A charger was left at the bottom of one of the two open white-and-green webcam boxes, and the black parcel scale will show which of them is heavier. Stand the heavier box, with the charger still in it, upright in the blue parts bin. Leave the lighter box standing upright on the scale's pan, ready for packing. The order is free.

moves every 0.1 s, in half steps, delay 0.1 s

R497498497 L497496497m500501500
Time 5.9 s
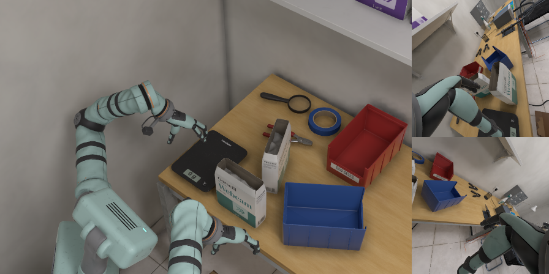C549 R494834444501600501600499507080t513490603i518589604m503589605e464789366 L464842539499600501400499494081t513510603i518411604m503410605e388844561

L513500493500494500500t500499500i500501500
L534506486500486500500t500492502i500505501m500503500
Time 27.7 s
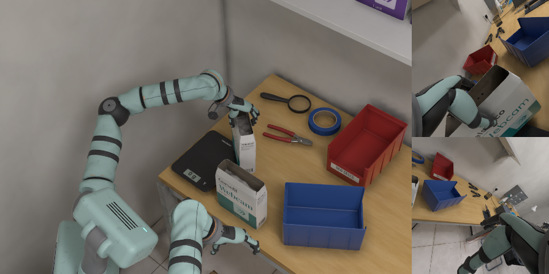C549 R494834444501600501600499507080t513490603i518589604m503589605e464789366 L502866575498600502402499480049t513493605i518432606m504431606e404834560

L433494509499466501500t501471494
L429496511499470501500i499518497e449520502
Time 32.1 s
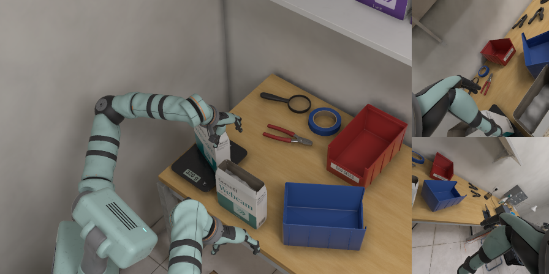C549 R494834444501600501600499507080t513490603i518589604m503589605e464789366 L495851544498600500426499433079t513506604i517414605m504415606e411827557

L536518408500480500500
L525536431499484499500
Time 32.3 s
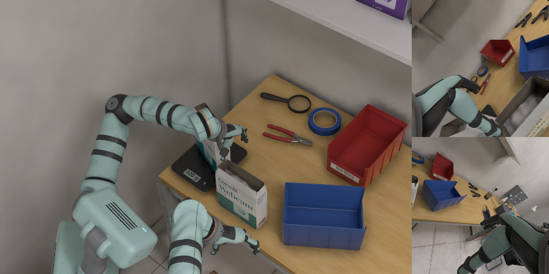C549 R494834443501600501600499507080t513490603i518589604m503589605e464789366 L499853534497600501432499427079t513506604i517414605m504415606e419824554

L513548459499490499500
L504532482
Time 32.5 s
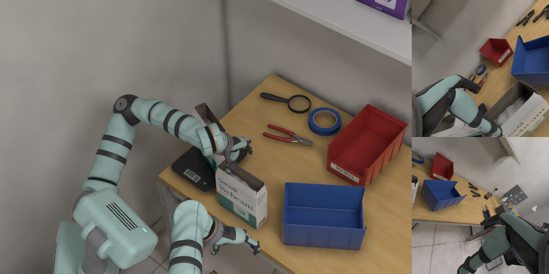C549 R494834443501600501600499507080t513490603i518589604m503589605e464789366 L501859529498600500435499424079t513506604i517414605m504415606e423823552

hold
hold
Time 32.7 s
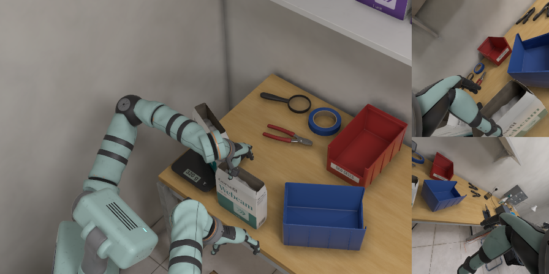C549 R494834444501600501600499507080t513490603i518589604m503589605e464789367 L501861528498600500435499424079t513506604i517414605m504415606e423823552

hold
L496514496490500490500
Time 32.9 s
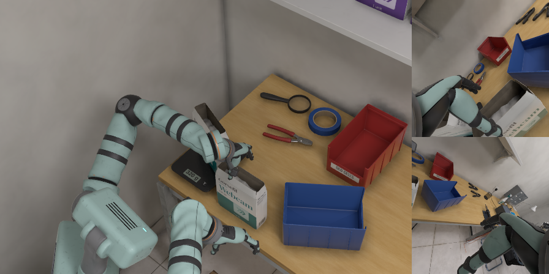C549 R494834444501600501600499507080t513490603i518589604m503589605e464789366 L501861528498600500435499424079t513506604i517414605m504415606e423823552

L493534496482502479500
L492538497476504473500
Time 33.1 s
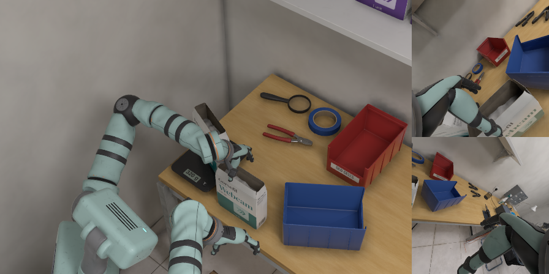C549 R494834443501600501600499507080t513490603i518589604m503589605e464789366 L501865528505600493434498425079t513506604i517414605m504415606e419825554

L494536500476504473500
L494540500480502477500
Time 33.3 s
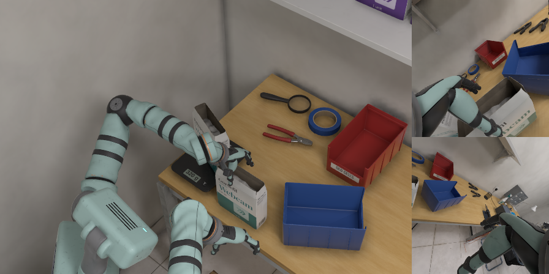C549 R494834444501600501600499507080t513490603i518589604m503589605e464789366 L501869528515597484433498426079t513506604i517414605m504415606e414828557

L494542500486502483500t500496500i500501500m500502500
L496530499493502490500t500490500i500507500m500508500
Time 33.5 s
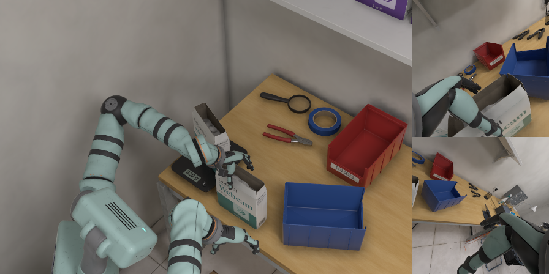C549 R494834444501600501600499507080t513490603i518589604m503589605e464789366 L501874528522595478432499426078t513506604i517415605m504415606e410829558

L497516497t500487500i500511500m500511500
L497504497499500499500t500488500i500511500m500511500
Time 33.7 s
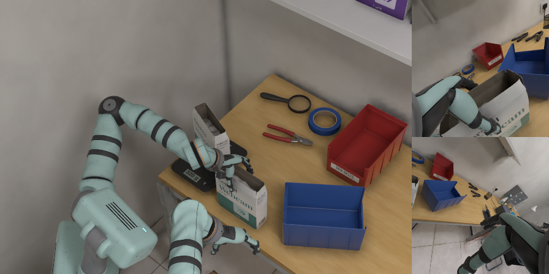C549 R494834444501600501600499507080t513490603i518589604m503589605e464789366 L501877527523595477432499427064t513498604i517421606m504421606e409830558

Lt499489500i500510500m500512500
Lt500497500i500501500m500503500
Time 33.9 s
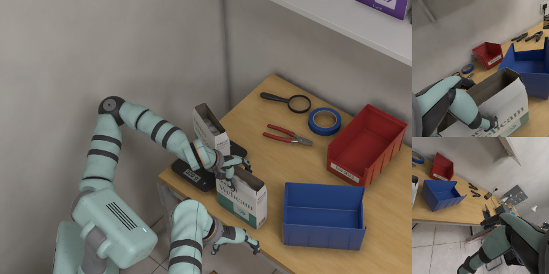C549 R494834444501600501600499507080t513490603i518589604m503589605e464789366 L500877527523594477432499427053t513493604i517427606m504428606e409830558

Lt500492500i500501500m500499500
Lt501481498i500507500m500501499
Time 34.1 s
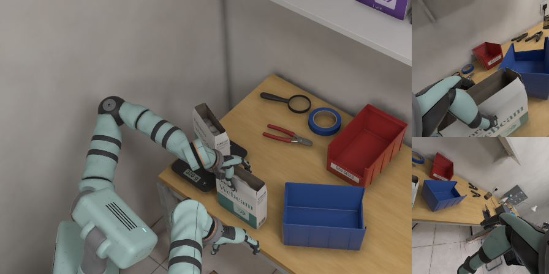C549 R494834444501600501600499507080t513490603i518589604m503589605e464789366 L500877527523594477432499427053t513493604i517427606m504428606e409830558

Lt501472495i500515499m500507498
Li500516499m500509498
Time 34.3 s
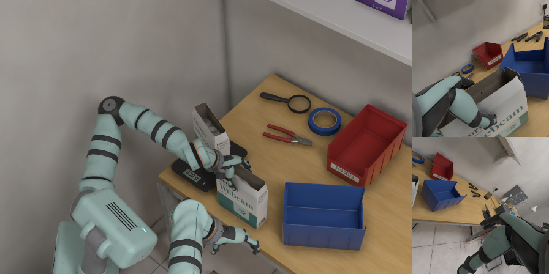C549 R494834444501600501600499507080t513490603i518589604m503589605e464789366 L500877527523594477432499427049t513489604i517427606m504427605e409830558

Lt501473494i500519498m500512498
Li500520497
hold
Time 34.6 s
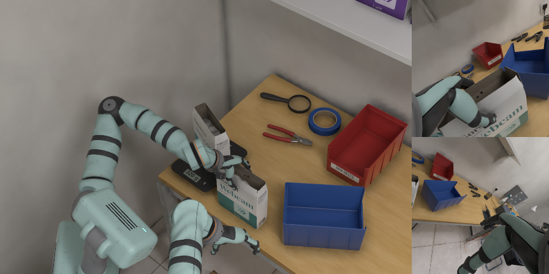C549 R494834444501600501600499507080t513490603i518589604m503589605e464789366 L500877527523594477432499427048t513489605i518428606m504428605e409830558

L499498499i499518497
hold
hold
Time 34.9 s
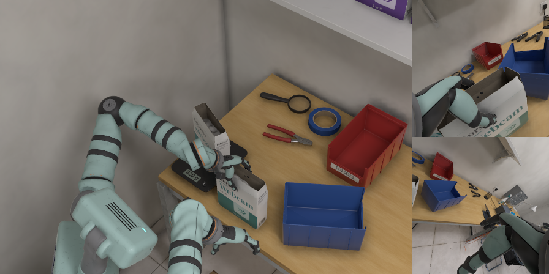C549 R494834443501600501600499507080t513490603i518589604m503589605e464789366 L500877527523594477432499427048t513490605i517429605m504429605e409830558

hold
L499496501e506508503
Le506512503
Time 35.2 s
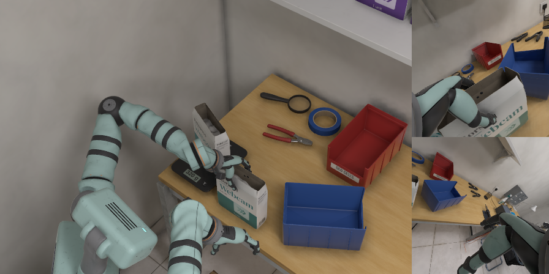C549 R494834443501600501600499507080t513490603i518589604m503589605e464789366 L500877527523594477432498427048t513490605i517429605m504429605e409831558

hold
Le508508503
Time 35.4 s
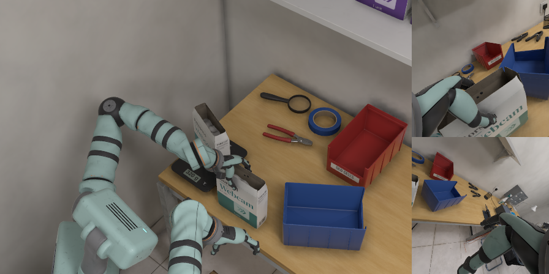C549 R494834444501600501600499507080t513490603i518589604m503589605e464789366 L501877528523594477432499427048t513490605i517429605m503429605e409832559

hold
Le507512504
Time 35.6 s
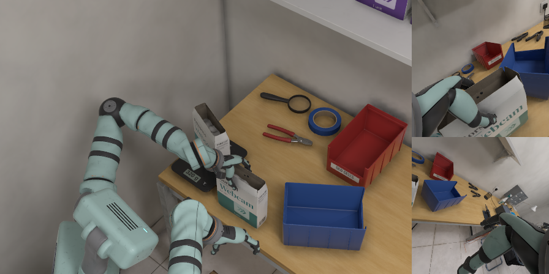C549 R494834443501600501600499507080t513490603i518589604m503589605e464789366 L501877528523594477432499427048t513490605i517429605m503429605e409833559

Le507516504
Le508522506
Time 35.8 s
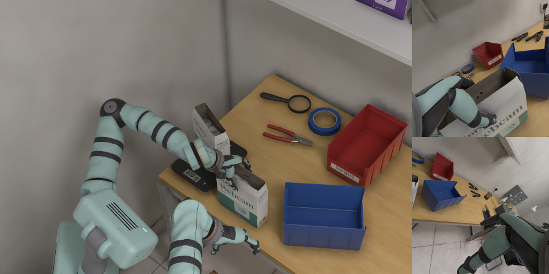C549 R494834444501600501600499507080t513490603i518589604m503589605e464789366 L501877528523594477432499427048t513490605i517429605m503429605e410835560

Le511530506
Le513538507
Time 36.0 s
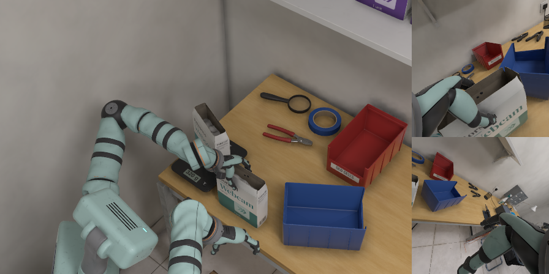C549 R494834444501600501600499507080t513490603i518589604m503589605e464789366 L501877528523595477432499427048t513490605i517429605m503429605e410839561

Le514554509
Li500516499m500509499e521570507
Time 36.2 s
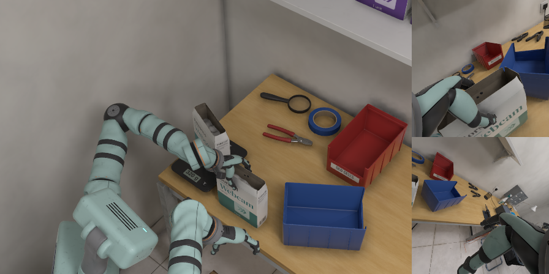C549 R494834444501600501600499507080t513490603i518589604m503589605e464789366 L501877528523594477432499427048t513490605i517429605m503429605e412845562

Le525586503
Le534592495
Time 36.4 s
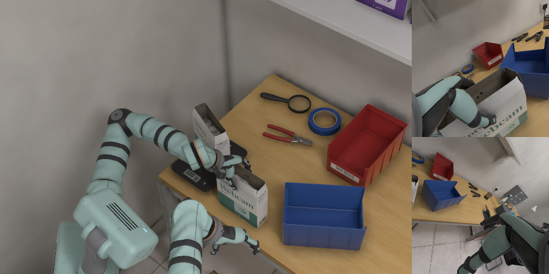C549 R494834443501600501600499507080t513490603i518589604m503589605e464790366 L501877528523594477432499427048t513490605i517429605m503428605e414855562

L497484497e525552495
L497466497i500518498m500511498e517500497
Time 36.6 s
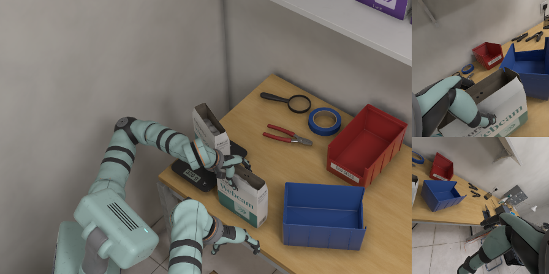C549 R494834444501600501600499507080t513490603i518589604m503589605e464789366 L501877528523594477432499427048t512489605i517428605m503428605e417861561

L497438497500498500500e511454500
L499416499500496500500e513432499
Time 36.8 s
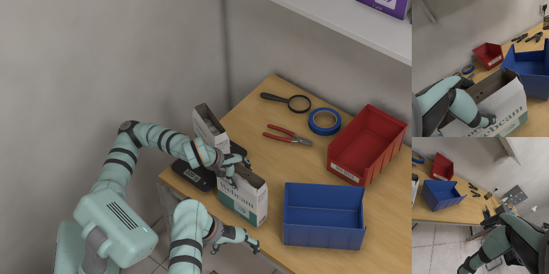C549 R494834444501600501600499507080t513490603i518589604m503589605e464789366 L501873528523594477432498427048t512489605i517428606m503428605e418856561

L501404496500492500500
L503400494500488500500e511398486
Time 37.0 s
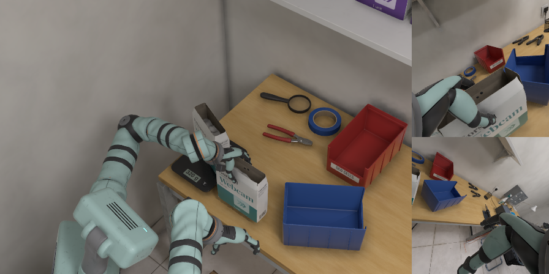C549 R494834444501600501600499507080t513490603i518589604m503589605e464789366 L501863527523595477434498425048t512489605i517428606m503428605e419846561

L507404496500484500500e533436485
L516410496500484497500e562480484
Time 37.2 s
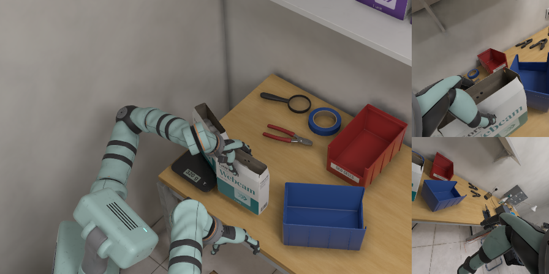C549 R494834443501600501600499507080t513490603i518589604m503589605e464789366 L502853527524595479438498422048t512489605i517428606m503428605e422837559

L527418490500484497500e581496479
Re504504504 L551440481501482499500e598492468
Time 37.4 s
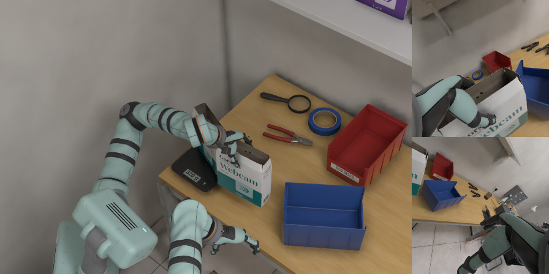C549 R494834444501600501600499507080t513490603i518589604m503589605e464789366 L504844527526595480443498418048t512489605i517428606m503428605e430837557

L578460471501478499500t503472493
L591478464501476499500
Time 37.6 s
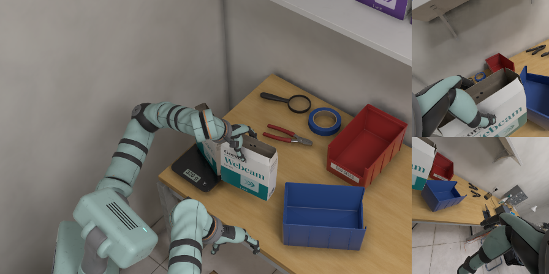C549 R494834444501600501600499507080t513490603i518589604m503589605e464789366 L511839525527595482450498414048t512489605i517428606m503428605e441835552

L592490463501476496500
L592492465501478496500
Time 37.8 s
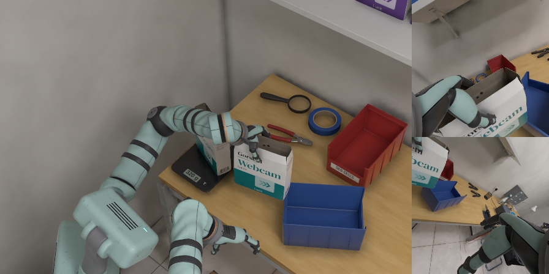C549 R494834443501600501600499507080t513490603i518589604m503589605e464789366 L522838522527595485458498409048t512489605i517428606m503428605e452833545

L594492470500480497500
L598494468500480497500e578498417
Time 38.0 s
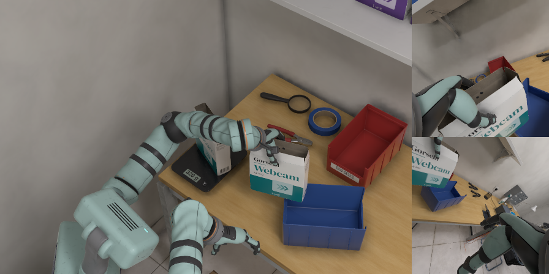C549 R494834443501600501600499507080t513490603i518589604m503589605e464789366 L532838519529595487466498406048t513489605i517428606m503428605e461832537

L599496467501484496500e573490409
L591498467501490496500e560496410
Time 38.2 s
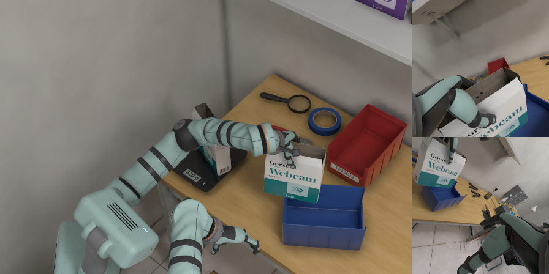C549 R494834444501600501600499507080t513490603i518589604m503589605e464789367 L544838516529595489473498404048t513489605i517428606m503428605e469830527

L578502471501494496500t503473494
L557504478
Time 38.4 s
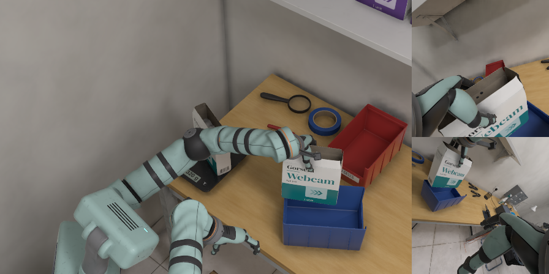C549 R494834443501600501600499507080t513490603i518589604m503589605e464789367 L554838513530595491476498403048t513489605i517428606m503428605e474830517

L537508483
L518504490
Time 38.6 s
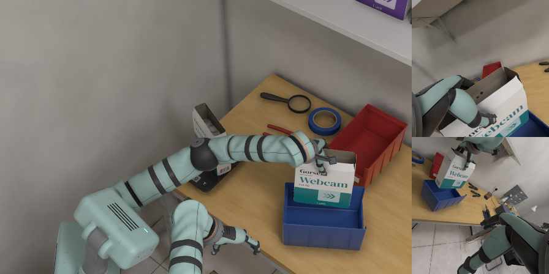C549 R494834443501600501600499507080t513490603i518589604m503589605e464789367 L559839511530595491477498403048t513489605i517428606m503428605e477830512

Lt502474494i500517498m501510498
hold
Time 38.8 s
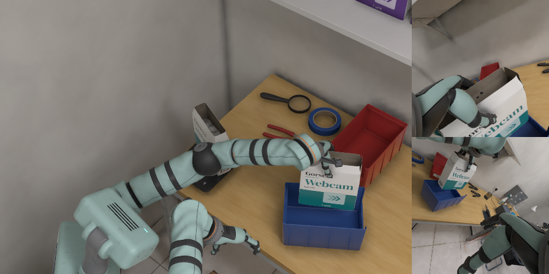C549 R494834444501600501600499507080t513490603i518589604m503589605e464789367 L561840510531595492477499403048t513489605i517428606m503428605e477830511

hold
hold
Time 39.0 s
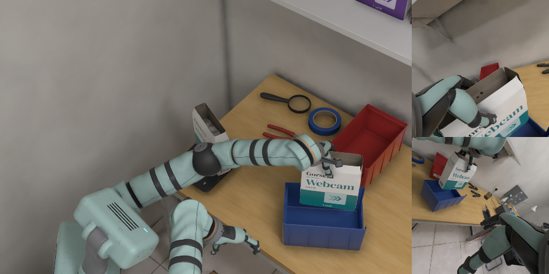C549 R494834444501600501600499507080t513490603i518589604m503589605e464789367 L561840510531595491477499403048t513489605i517428606m504428605e477830512

hold
L493496496
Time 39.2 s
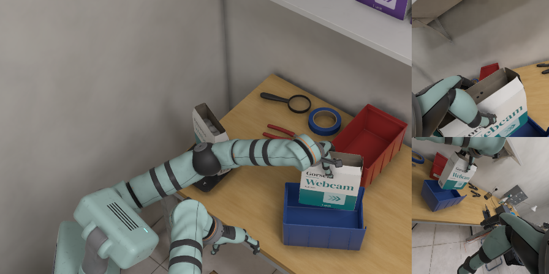C549 R494834444501600501600499507080t513490603i518589604m503589605e464789367 L562840510531595491477499403048t513489605i518428606m504428605e477830512

hold
L493494496
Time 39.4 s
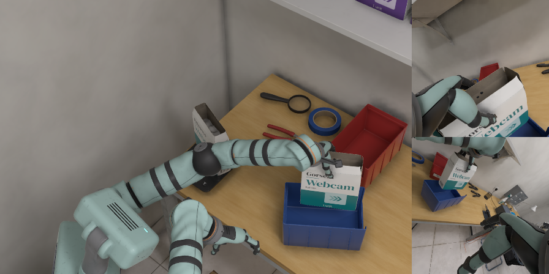C549 R494834444501600501600499507080t513490603i518589604m503589605e464789367 L561840510531595491477499403048t513489605i518428606m504428605e477830512

hold
hold
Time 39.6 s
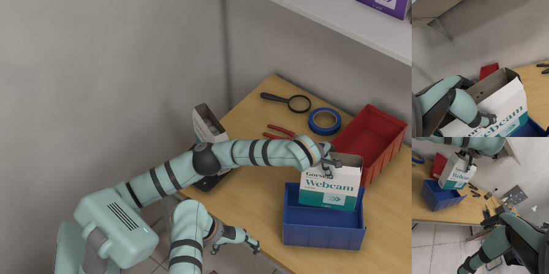C549 R494834444501600501600499507080t513490603i518589604m503589605e464789367 L561840510531595491477499403048t513489605i518428606m504428605e477830512

L494516497
L494542497
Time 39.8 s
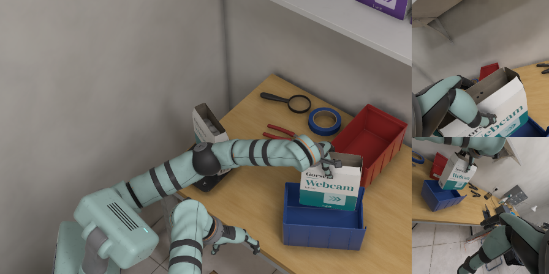C549 R494834444501600501600499507080t513490603i518589604m503589605e464789367 L561841510531595491477499403048t513489605i518428606m504428605e477832513

L496570499
L494586500
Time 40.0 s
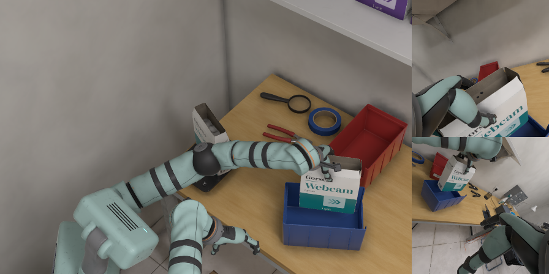C549 R494834444501600501600499507080t513490603i518589604m503589605e464789367 L561847510532594491477499403048t513489605i518428606m504428605e477836516

L493592499
L492588497
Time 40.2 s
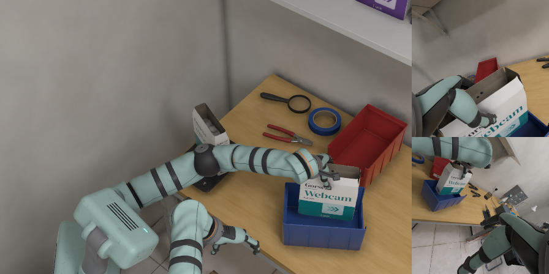C549 R494834444501600501600499507080t513490603i518589604m503589605e464789367 L561858510532595492477499403048t513489605i518428606m504428605e476842520

L492574497
L493554499
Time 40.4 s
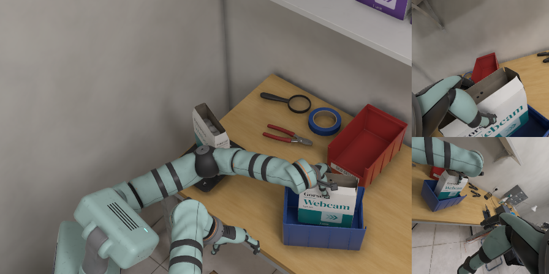C549 R494834444501600501600499507080t513490603i518589604m503589605e464789366 L561869510532595491477499403048t513489605i518428606m504428605e475847522

L496534499
L497518497
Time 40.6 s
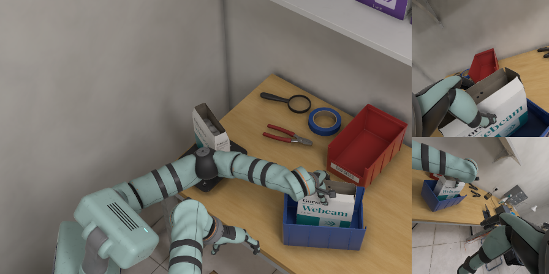C549 R494834444501600501600499507080t513490603i518589604m503589605e464789366 L560875510531595491477499403048t513489605i518428606m504428605e475850522

hold
L496500499
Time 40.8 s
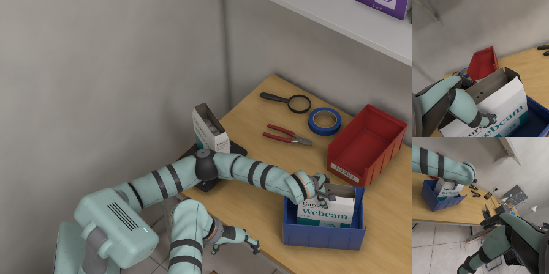C549 R494834443501600501600499507080t513490603i518589604m503589605e464789366 L560876510532594491477499403048t513490605i518429605m504429605e475850522

hold
hold
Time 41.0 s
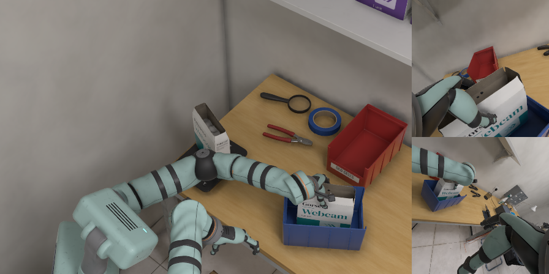C549 R494834443501600501600499507080t513490603i518589604m503589605e464789367 L560876510532594491477499403048t514490605i518429605m504429605e475850522

Lt501480496i499512499m500507499
Lt500493500i500504500m500502500
Lt500501500i500499500m500499500
Lt500501500i500499500m500499500
Lt500501500i500498500m500498500
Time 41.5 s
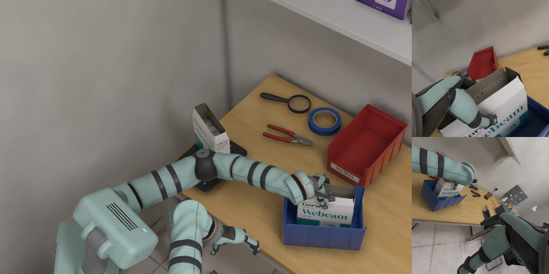C549 R494834443501600501600499507080t513490603i518589604m503589605e464789367 L560876510532595491477499403052t514492605i518428605m504428605e475850522

Lt500501500i500497500m500497500
Lt500505500i500494500m500494500
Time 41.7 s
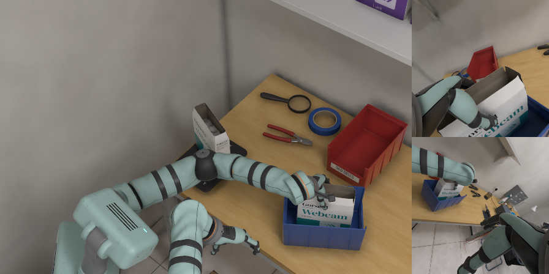C549 R494834444501600501600499507080t513490603i518589604m503589605e464789367 L560877510531595491477499403054t514493605i518427605m504427605e475850522

Lt499512499i500489500m500489500
Lt499516499i500489500m500487500
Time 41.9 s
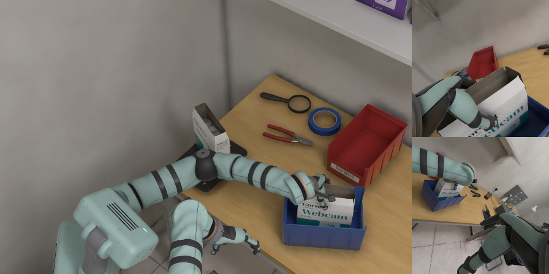C549 R494834444501600501600499507080t513490603i518589604m503589605e464789367 L560877510531595491477499403060t514496605i518423606m504424605e475850523

L497496497t499510499i500492499m500492500
Lt500504500i500498500m500498500
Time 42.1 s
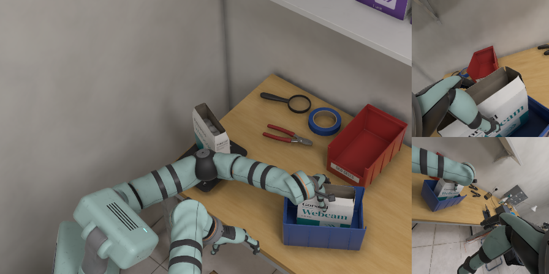C549 R494834444501600501600499507080t513490603i518589604m503589605e464789367 L560877510531595491477499403079t513507604i518415605m504415605e475850522

Lt500499500i500501500
L497492497
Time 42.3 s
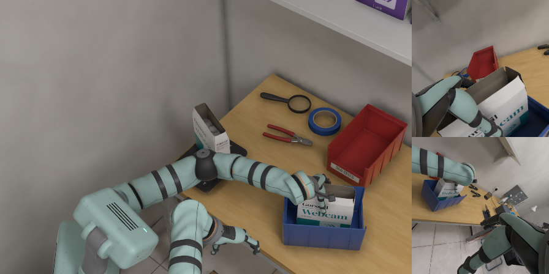C549 R494834444501600501600499507080t513490603i518589604m503589605e464789367 L561877510531595491477499403081t513508604i518414605m504414605e475850522

L497468497
L496442496
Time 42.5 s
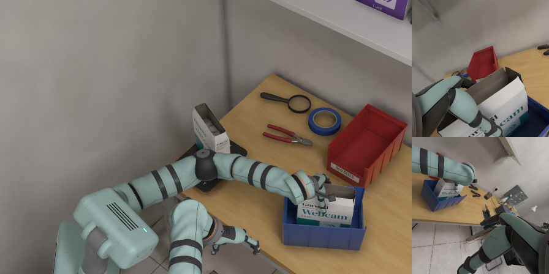C549 R494834444501600501600499507080t513490603i518589604m503589605e464789367 L561874510531595491477499403079t513507604i518415605m504415605e475849522

L496418496
L493402499
